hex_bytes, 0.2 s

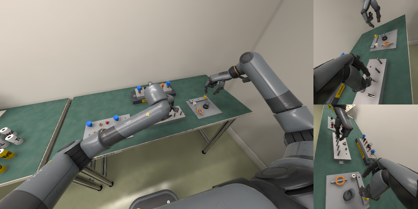R 329 392 506, -4 100 1, -88 -4 47, 17, tips 17 24 123, 26 69 125, 6 44 75, -13 40 67. L 64 442 394, 3 100 4, -47 5 -88, 0, tips 16 -34 123, 24 -57 125, 6 -45 64, -14 -43 56. Base. Head -14 45. Camera 533, 0 71 71, 100 0 0

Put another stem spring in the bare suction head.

800800800800800800D408008008008008008008008008008008008008098008458197F2800FFD800800800800800800800800800800800800800800800800800
